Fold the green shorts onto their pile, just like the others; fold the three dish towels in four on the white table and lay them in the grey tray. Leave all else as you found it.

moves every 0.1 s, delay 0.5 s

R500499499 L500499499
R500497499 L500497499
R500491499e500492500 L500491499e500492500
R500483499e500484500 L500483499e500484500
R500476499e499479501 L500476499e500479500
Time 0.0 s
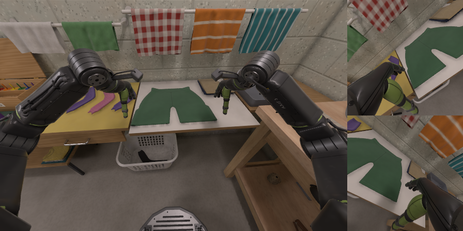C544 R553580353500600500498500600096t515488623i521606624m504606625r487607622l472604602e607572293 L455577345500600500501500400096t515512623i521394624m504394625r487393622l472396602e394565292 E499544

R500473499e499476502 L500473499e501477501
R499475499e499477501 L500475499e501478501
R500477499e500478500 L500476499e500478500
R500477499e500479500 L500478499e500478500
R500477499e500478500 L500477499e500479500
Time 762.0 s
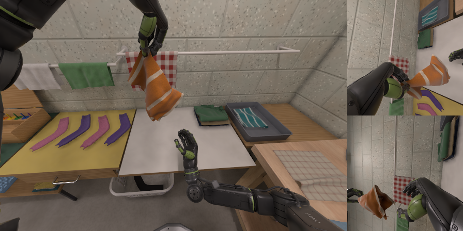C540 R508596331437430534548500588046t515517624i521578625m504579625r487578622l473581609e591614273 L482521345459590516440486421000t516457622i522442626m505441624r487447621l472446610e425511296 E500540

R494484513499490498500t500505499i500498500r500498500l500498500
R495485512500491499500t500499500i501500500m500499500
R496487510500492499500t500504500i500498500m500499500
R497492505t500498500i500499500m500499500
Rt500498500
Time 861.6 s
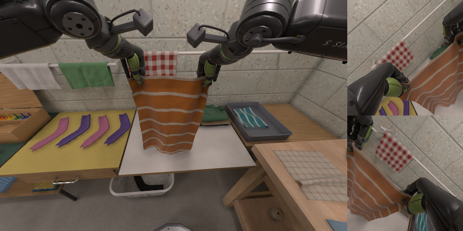C540 R526544344497598517480483596000t512547621i522553624m504557624r488552622l473554609e602511280 L474541343507598517482517403000t514458624i522450626m503452626r487453622l472451610e397515282 E500540

hold
hold
hold
hold
hold
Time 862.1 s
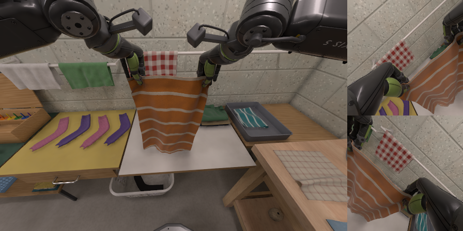C540 R526544344497598517480483596000t512547621i522553624m504557624r488552622l473554609e602511280 L474541343507598516482517403000t514458624i522450626m503452626r487453622l472451610e397515282 E500540

hold
hold
hold
R500496499 L501500499500500502500
R499494497 L502501497500499504500
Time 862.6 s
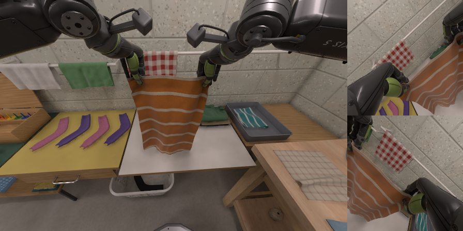C540 R526544344497598517480483596000t512547621i522553624m504557624r488552622l473554609e602511280 L474541343507598516482517403000t514458624i522450626m503452626r487453622l472451610e397515282 E500540

R500495487 L502501487
R501498481 L501501480e496495493
R500503498 L500503498
R499511526 L499510526
R499530553 L499529552
R499545565e484522530 L499545565e513523527
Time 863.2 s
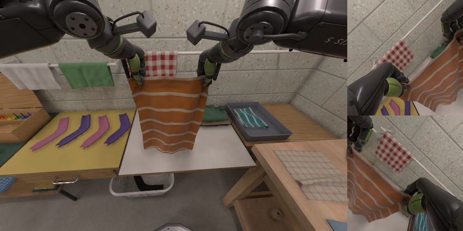C540 R525543343497599517480483596000t512547620i522553624m504557624r488552622l473554609e602511280 L474541342503599516483517403000t514458624i522450626m503452626r487453622l472451610e398514282 E500540

R499552558e485524527 L499552559e513524525
R500551545e487525524 L499551546e511525522
R500547537e488525522 L500547536e511525520
R500544535 L500544535e514526521
R500543536 L499543536e516525520
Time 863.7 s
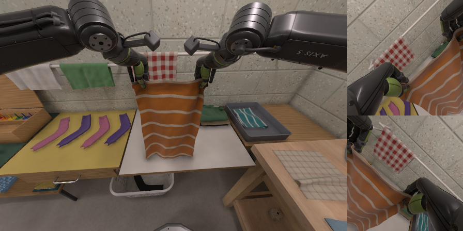C540 R525552355497599517480483597000t512547620i522553624m504557624r488552622l473554609e600515286 L474550354503599516483516403000t514458624i522450626m503452626r487453622l472451610e400517287 E500540

R500542535 L499541535501500500500
R499537532 L500536532
R499532528 L500532529
R500525522 L500525522501500500500
R500520517 L500519516
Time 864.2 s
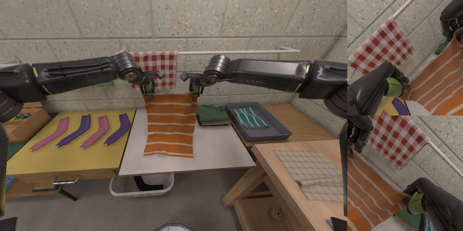C540 R525576377497599516480483597000t512547620i522553624m504557624r488552622l473554609e592527298 L474574376503599516482516403000t514458624i522450626m503452626r487453622l472451610e406530297 E500540

R500514512 L500513512
R500509508 L499509508
R500504504 L500504504
hold
hold
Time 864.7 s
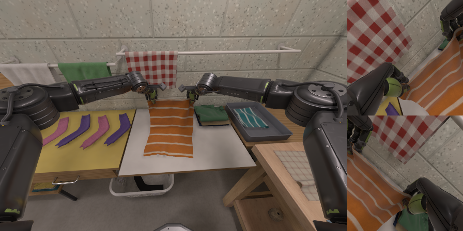C540 R525596394497599516480484597000t512547620i522553624m504557624r488552622l473554609e583539305 L474595393503599516482516403000t514458624i522450626m503452626r487453622l472451610e415542305 E500540

hold
hold
hold
hold
R499498499
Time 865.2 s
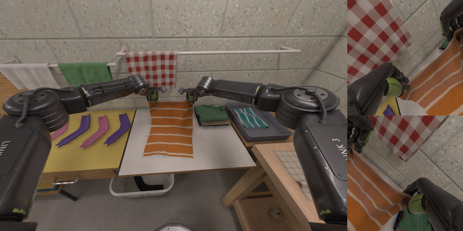C540 R525600397497599517480483597000t512547620i522553624m504557624r488552622l473554609e580543307 L474599397503599516482517403000t514458624i522450626m503452626r487453622l472451610e418545307 E500540

L500499498
hold
hold
hold
hold
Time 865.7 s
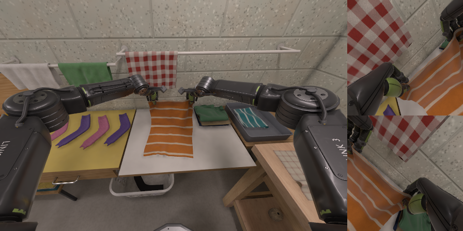C540 R525600398497599517480483597000t512547620i522553624m504557624r488552622l473554609e580543307 L474599397503599516482517403000t514458624i522450626m503452626r487453622l472451610e418545307 E500540

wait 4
L500498499
Re499503500 Le504500500
Re499505500 Le503502500
Re499507500 Le503507500
R500497498e499507499 Le502508500
Re498510499 L500498498e502509500
Re498510499 Le503510500
Re498512499 Le503512500
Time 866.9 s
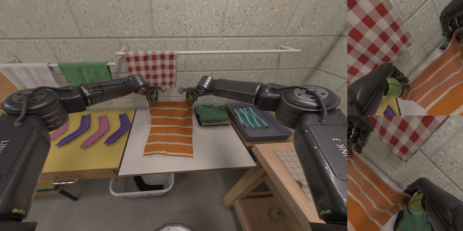C540 R525599398497598517480483596000t512547620i522553624m504557624r488552622l473554609e580543307 L474598397503599517482517403000t514458624i522450626m503452626r487453622l472451610e418545306 E500540

Re498512499 Le503512500
Re497511499 Le503511500
Re497512499 Le504511500
Re497513499 Le504512500
Re497513499 Le504512500
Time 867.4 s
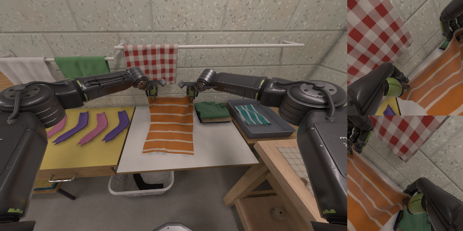C540 R525592398497599517480483596000t512547620i522553624m504557624r488552622l473554609e580539307 L474590397503599516482517403000t514458624i522450626m503452626r487453622l472451610e418540306 E500540

Re497512499 Le504512500
Re496512499 Le504512500
Re496512499 Le505512500
Re496513499 Le505512500
Re496513499 L500499498e505512500
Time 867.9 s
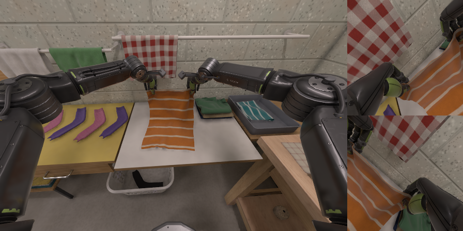C540 R525583398497599517480483596000t512547620i522553624m504557624r488552622l473554609e579536306 L474581397503599517482517403000t514458624i522450626m503452626r487453622l472451610e419537305 E500540

Re495513499 Le505512499
Re495514499 Le506513500
R500500499e495513500 L500499499e506512500
Re496509500 Le505509500
Re497506500 Le504507500
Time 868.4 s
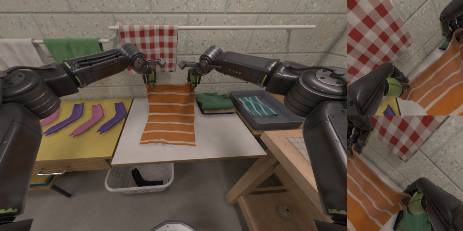C540 R525572398497599517480483597000t512547620i522553624m504557624r488552622l473554609e578531305 L474570397503599517482517403000t514458624i522450626m503452626r487453622l472451610e420532305 E500540

hold
hold
hold
hold
hold
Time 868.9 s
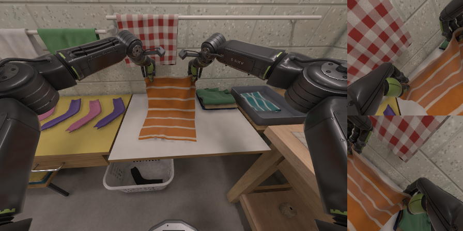C540 R525564398497599517480483596000t512547620i522553624m504557624r488552622l473554609e577528305 L474562397503599516482517403000t514458624i522450626m503452626r487453622l472451610e422529305 E500540

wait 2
R500502492501498501500 L500502493501502500500
R500504486501497501500 L500504487501503500500
R500505483501496501500 L499505483502504499500
R500506482501496501500 L499506482502504499500
R500507481501497501500 L499508481502503499500
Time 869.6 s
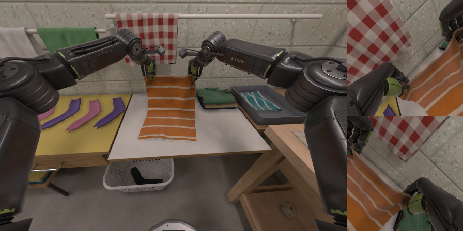C540 R525563398497598517480483596000t512547620i522553624m504557624r488552622l473554609e576528305 L474561397503599517482517403000t514458624i522450626m503452626r487453622l472451610e422529304 E500540

R500508480502498501500 L499509480502502499500
R500509479 L499509479
R499509478501499501500 L499509478501501499500e485501491
R499510477502500501500 L498510478502501499500e485500490
R499511476502500501500 L498511477502500499500
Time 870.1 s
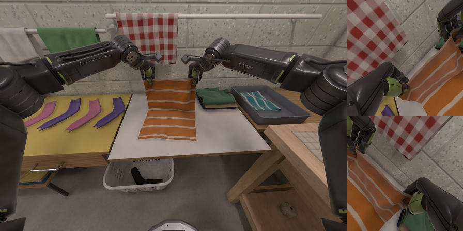C540 R524566391494598519475480595000t512547620i522553624m504557624r488552622l473554609e584528302 L473565390505598519477520405000t514458624i522450626m503452626r487453622l472451610e414530302 E500540

R499511477502500501500 L498512477502500499500
R499512478502500501500 L498514478502500499500
R499514478502500501500 L498515479502500499500
R498515478502500501500 L498516479502500499500
R498516479502499501500 L498516479502500499500
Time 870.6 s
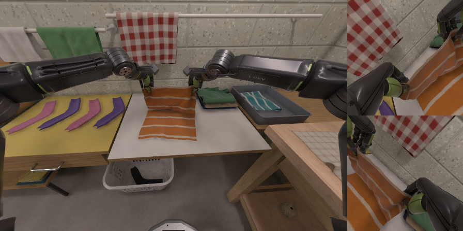C540 R524571380492597522474476594000t512547620i522553624m504557624r488552622l473554609e593528298 L473570380507597523475524406000t514458624i522450626m503452626r487453622l472451610e405530297 E500540

R499517479502499501500 L498517480503500499500
R499517480503500501500e508508497 L498518481503501499500
R499518482503500501500e506508498 L498518483502501499500
R498518483502500501500 L499518484502500499500
R499517485502500501500 L499518485502500499500
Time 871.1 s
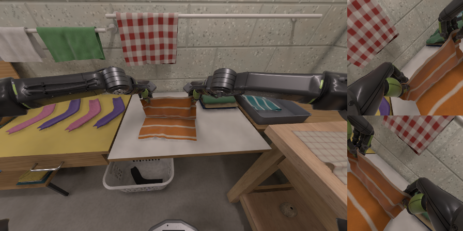C540 R523578369490596527475472593000t512547621i522553624m504557624r488552622l473554609e600530295 L472578368509596527476528407000t514458624i522450626m503452626r487453622l472451610e397534292 E500540

R499517486502500501500 L499518487502500499500e494511497
R499518487502499501500 L499517488502500499500e495509497
R499517489 L499516489502500499500
R500516490501500501500 L499516490
R500514491502500501500 L499515492502500500500
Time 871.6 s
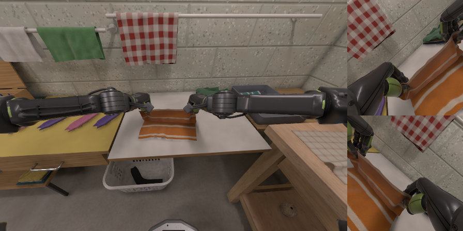C540 R522588359488594531475467591000t512547621i522553624m504557624r488552622l473554609e604535293 L471588360511594531476533409000t514458624i522450626m503452626r487453622l472451610e391541289 E500540

R500513492 L500513493
R500507496i499492498 L500507495
L500502498
R500499499
Rt505510496m501495498r500499500l500499500 L500499499
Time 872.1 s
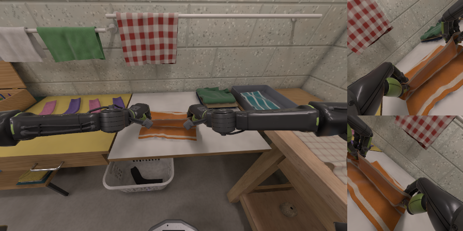C540 R521597354486593534475464590000t512547621i522553624m504557624r488552622l473554609e606542294 L470597354512593534477536410000t514458624i522450626m503452626r487453622l472451610e388547288 E500540

R500497500i498492496 L500497500
R501489505 L500490506
R501480512499501499500 L501480514499501500500
R502472521498501498500 L502471522497500501500e509477506
R502467528496500497500 L503466528496500502500
R503463534496500498500 L503462534496500502500
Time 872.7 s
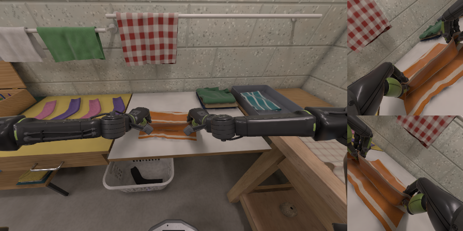C540 R521600352486593535475463589000t512546621i522553625m504557625r488552622l473554609e606545294 L470600353512593535477537410000t514458624i522450626m503452626r487453622l472451610e387550287 E500540

R502461537496500498500 L503461537496500502500
R502462539495500497500 L503462538495500502500
R503462540494501497500 L503463539494499502500
R502465538495500498500 L503466538495499502500e532483516
R502469536496500498500 L503469536496500502500e533487516
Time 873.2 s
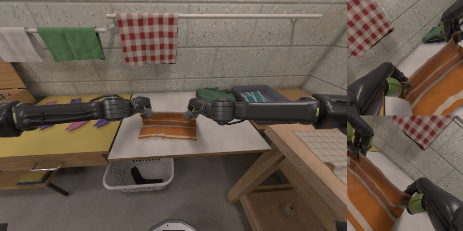C540 R522590361489594531475467591000t512546621i521553624m504557625r488551622l473553609e603537294 L471589362511594532476533409000t514458624i522450626m503452626r487453622l472451610e391542290 E500540

R502476532 L502476533497500502500
R502484527499500499500 L501484528
R501492519499500499500 L500492518500500501500
R500497509 L500497509
R500500497 L499500498
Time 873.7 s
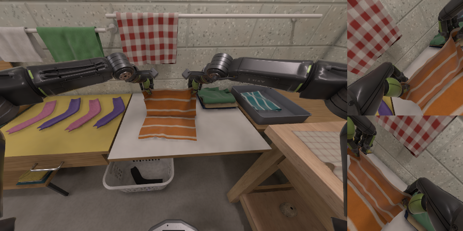C540 R523570382493597522474477594000t512547621i521553624m504557625r488551622l473553609e592527298 L473570383507597522476523406000t514458624i522450626m503452626r487453622l472451610e405531297 E500540

R501502489 L500502489
R501506482502501501500 L499505482
R500510477502500501500 L499509477502500499500
R499514475503500501500 L498514475504500498500e477501488
R499517475504500502500e518501491 L498518475504500498500
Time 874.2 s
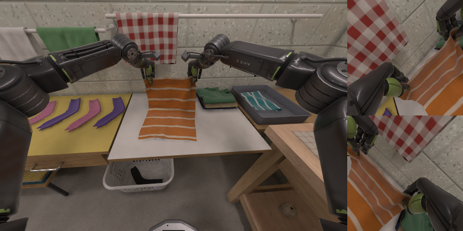C540 R524564394495598518473481595000t512547621i521553624m504557625r488551622l473553609e581528303 L473564395505598518475519405000t514458624i522450626m503452626r487453622l472451610e417530303 E500540

R499522474504500502500e518502491 L498522474504500498500
R499524474504500502500 L498524474504500498500
R499527473504500502500 L498527473504500499500
R499528471504499502500 L498527472504500499500
R499527470504499502500 L498527471504500498500
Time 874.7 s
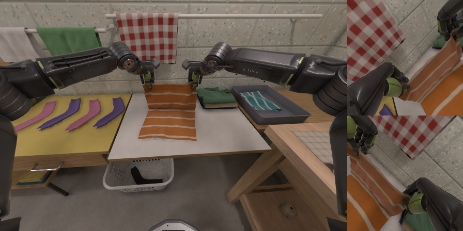C540 R524568386494597522474477594000t512547621i521553624m504557625r488551622l473553609e589527299 L473568387507597522475523406000t514458624i522450626m503452626r487453622l472451610e408530299 E500540

R499527471504500501500 L497527471504500498500
R498527472504500501500 L498527472504501498500
R498526473504500502500 L498526473504501499500
R499522477503500502500 L498522476503500499500e490515493
R500518481502499501500 L499518481502500499500e493513495
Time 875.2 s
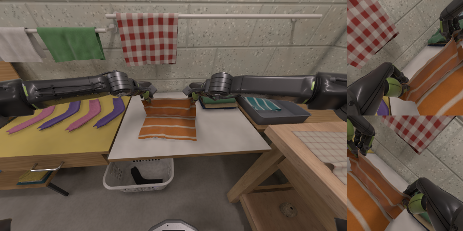C540 R523582372490595530474469592000t512547621i521553624m504557625r488551622l473553609e599531295 L472582373509595530476531408000t514458624i522450626m503452626r487453622l472451610e397536293 E500540

R500515486502499501500 L500515486502500499500e494511496
R500511490502500501500 L499511490502500499500
R500506494 L499505494
L500501497
hold
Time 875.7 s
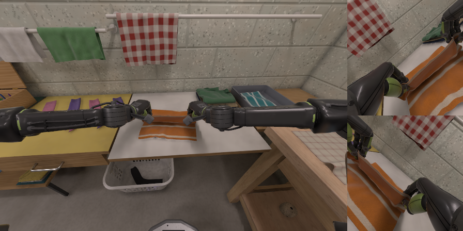C540 R522596358487592537476461589000t512546621i521553624m504557625r488551622l473553609e605542294 L471596359513592537477539411000t514458624i522450626m503452626r487453622l472451610e389546289 E500540

hold
hold
hold
R500502495499496501500 L500502495501501500500
R500505491497493502500 L499505491502502500500
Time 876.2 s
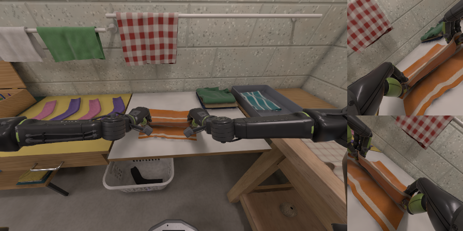C540 R522600354486591539476459588000t512546621i521553624m504557625r488551622l473553609e606546294 L470600355514591539477541412000t514458624i522450626m503452626r487453622l472451610e387550287 E500540

R500506489497493502500 L499507489503503499500
R501505489498496501500 L500506489503503499500
R501505490498498500500 L500505489501503500500
R500503492497498499500i499492497m500495498 L500503491500502500500m501507497
R500500494t504504498i500496498m500497499r500503500l499503500 L500500494t503486494i498507497m501502498r500496500l499496500
R500497496t503493502i500504500m500502500r500508500l499506500 L500498496t502495498i498501499m501498499r500494500l499495500
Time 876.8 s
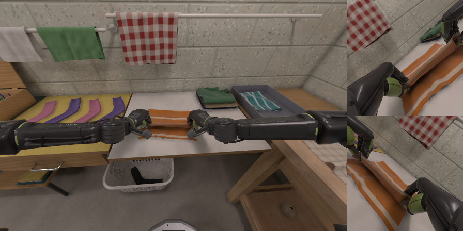C540 R521602351482592535471461587000t512546621i521553624m504557625r488551622l473553609e608547293 L470602353515590540476543413000t514459624i522450626m503452626r487453622l472451610e386551287 E500540

R501496496499500500500t503480504i500514501m500511501r500516501l500515500 L500496496499500500500t501514500i500485500m501484500r500484500l499481501
R500496495498499499500t503485504i500509501m500506501r500508500l500508500 L500495494498500501500t501505500i500492500m500493500r500493500l502495499
R500496492t501483502i500513501m500511501r500508499l500509500e500491499 L500495492498501501500t501517500i500484499m500487499r501491499l501487499
R500496489498498499500t500491500i500507500m500506500r500507499l500508500 L500496490498502501500m500488500r500488500l501493499
R500496487497498499500 L500497488497503501500t500510500m500489500l500491500
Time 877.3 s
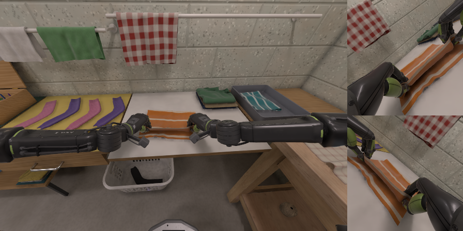C540 R521604347481593531467464587000t512546621i521553624m504557625r488552622l472554609e610547291 L470604348517590541473544414000t514458624i522449626m504451626r487451622l472450610e384554284 E500540

R500498486496498499500t500498500 L501498486496503501500i500497500l500493500
R500497484496498498500 L501497484495502501500m500499500
R501496483495497498500t500499500i500501500m500501500r500502500l500502500 L501496483495502502500t500501500i500499500m500499500r500499500l500496500
R501494483495497498500 L500494483495502502500e499488496
R500491485494498497500t500498500i500503500m500503500r500503500l500503500 L501491484494502503500t500503500i500497500m500497500r500497500l500497500
